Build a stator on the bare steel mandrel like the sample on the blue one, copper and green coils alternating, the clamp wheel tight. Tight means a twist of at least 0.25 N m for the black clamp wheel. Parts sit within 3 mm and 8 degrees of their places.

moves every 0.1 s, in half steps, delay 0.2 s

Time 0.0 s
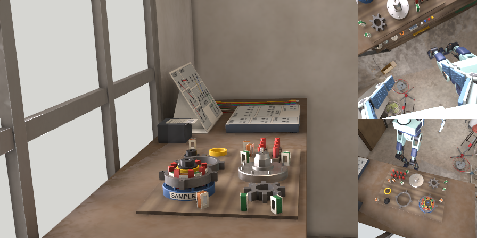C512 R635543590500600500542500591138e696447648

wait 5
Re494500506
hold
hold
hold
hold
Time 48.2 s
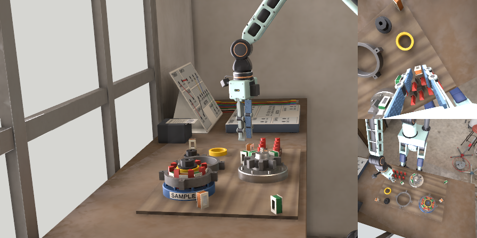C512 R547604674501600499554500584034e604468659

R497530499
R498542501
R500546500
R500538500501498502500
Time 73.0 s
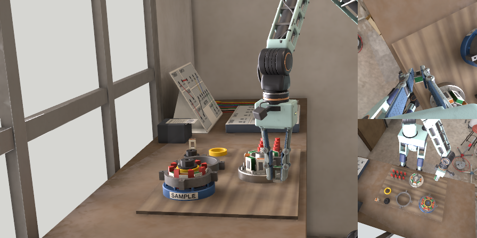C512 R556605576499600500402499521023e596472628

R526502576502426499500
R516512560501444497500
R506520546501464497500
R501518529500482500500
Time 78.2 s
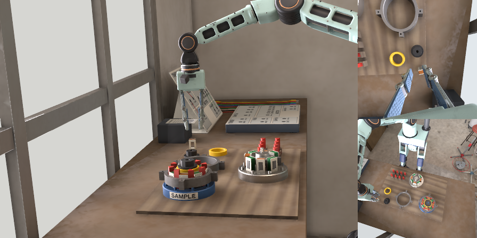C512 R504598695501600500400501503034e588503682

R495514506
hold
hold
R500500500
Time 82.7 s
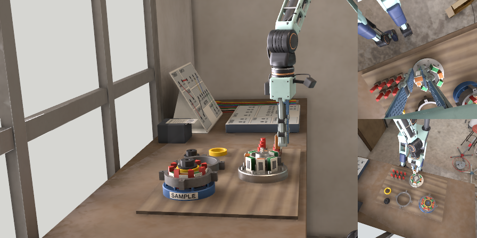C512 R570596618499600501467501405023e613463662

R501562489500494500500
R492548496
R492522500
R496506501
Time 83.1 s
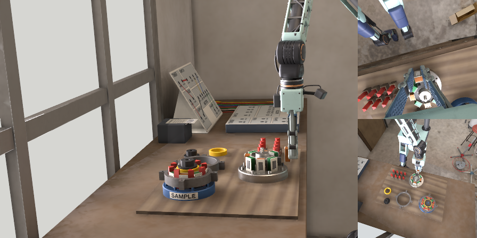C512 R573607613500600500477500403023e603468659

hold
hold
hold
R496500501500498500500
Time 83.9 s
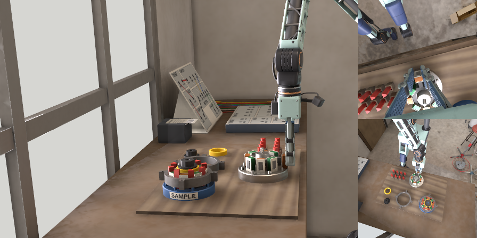C512 R571609613499600500478500403023e602469659

R483502505
R481502506
R483502505
R489502504
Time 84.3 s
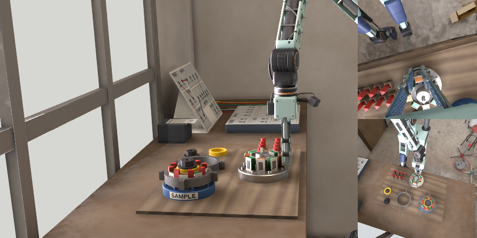C512 R568609614499600500478500403023e601471660

R492500502
hold
hold
R498502501500498500514
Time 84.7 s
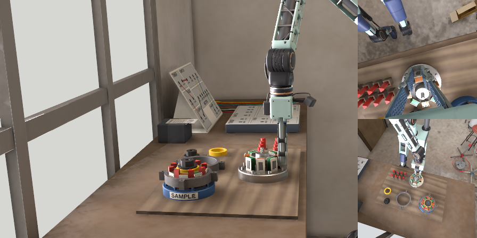C512 R566609614500600500478500403023e600471660

R498502501500498500505
hold
hold
R502498499
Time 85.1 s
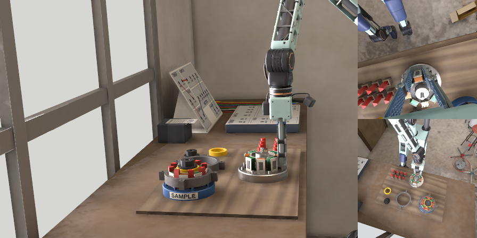C512 R566609614500600500479500402028e600472661

R504496499
R506480498
R504454499
R495438504500504500500
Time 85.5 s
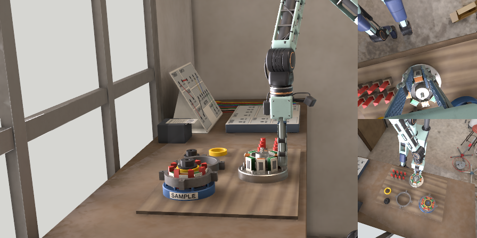C512 R567607614500600500478500402028e602470661

R482440510500508500500
R458458519500516500500
R434482531499526498500
R410498542499534498540
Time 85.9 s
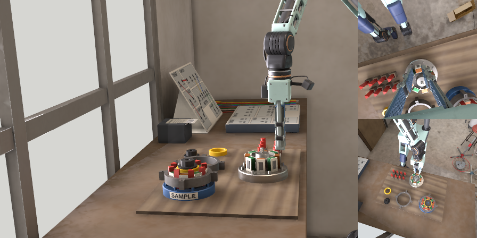C512 R562595617499600501472500404028e609466663

R391502553500542500540
R381500556500546500540
R376500559501548502540
R376504559501548502540e448558508
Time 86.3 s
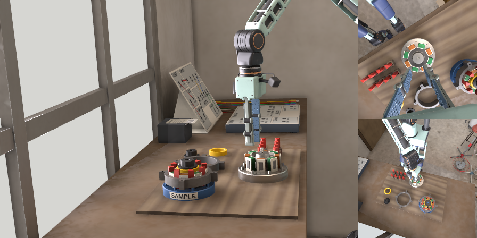C512 R543595626500600500449500414045e603471666

R380510558501546502540e446566502
R394534551501542502540e444572496
R418568538501532504540e445576492
R441580527503522503530e456570493
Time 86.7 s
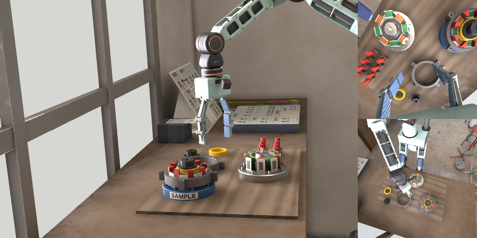C512 R517596639501600499422500438101e591485668

R467564514503512503500
R485538507501506504500
R494516502
hold
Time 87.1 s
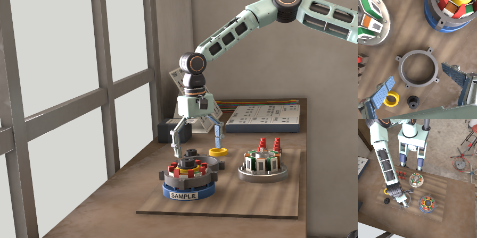C512 R506611644501600500413501450138e581501666

hold
hold
R500510500
R500524500
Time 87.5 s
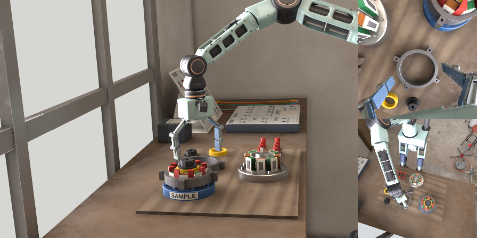C512 R506612644500600500413500450138e581501666

R499536498
R499540498
R500532500
R500516500
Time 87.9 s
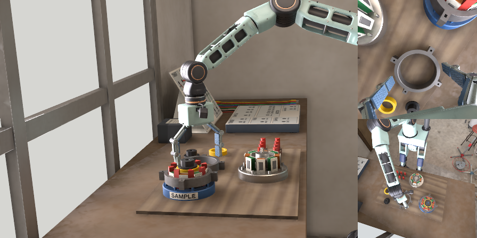C512 R506618644500600500413500450138e580503666

R500506500
hold
R500500500500500500472
hold
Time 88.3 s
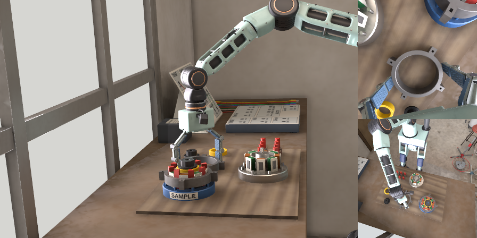C512 R506621644500600500413500450138e579506666

hold
hold
hold
hold
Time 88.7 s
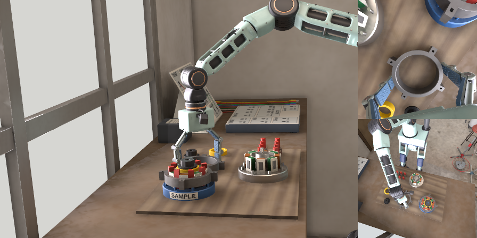C512 R506621644500600500413500450129e579506666

hold
hold
R505480496
R516456491
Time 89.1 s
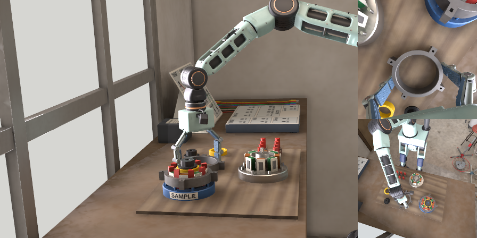C512 R506621644500600500413500450129e579506666

R535418479503500503500
R560392465505500503500
R587398448505500503500
R605424440507500502500
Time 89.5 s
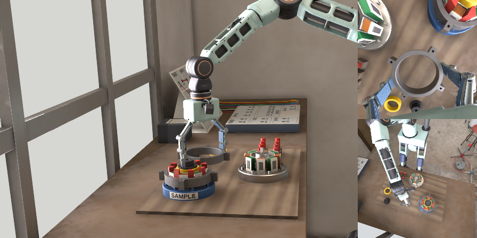C512 R512610641499600502413500450129e583497666

R614458436507498502500
R612480434507498502500
R603496441507498502500
R589504449506498500500e526470463
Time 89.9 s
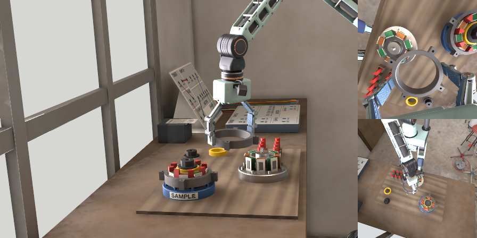C512 R537597626495600507414499450129e599471656

R563512466504498499500
R538516480502500499500
R516508491
R507500496
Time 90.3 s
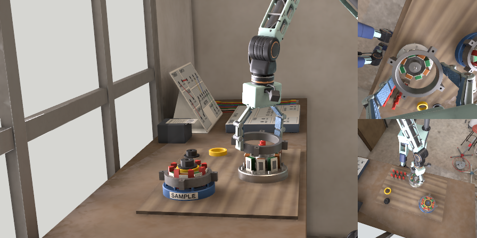C512 R551600618494599511414500449129e603467649

hold
hold
R500500500501498502500
R501506502501496502500
R500506500
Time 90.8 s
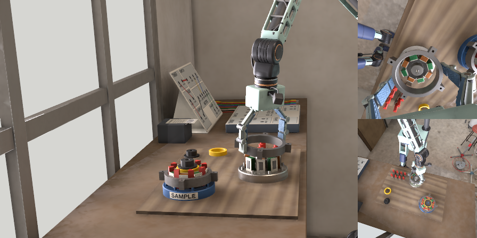C512 R552601617494599511414500449129e602467649

R500504500
R500502500
R501500502
R501498502
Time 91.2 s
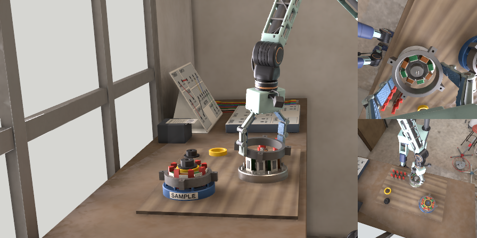C512 R552603617493599511415500448129e601468648

R499498504497500499500
R499498504494500495500
R499500503489500493500
R499502503487500491500
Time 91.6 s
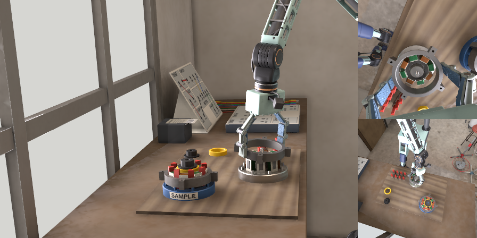C512 R552604618494599510415500447129e600469650

R500504500487500493500
R500504500492500496500
R502504499
R502506499
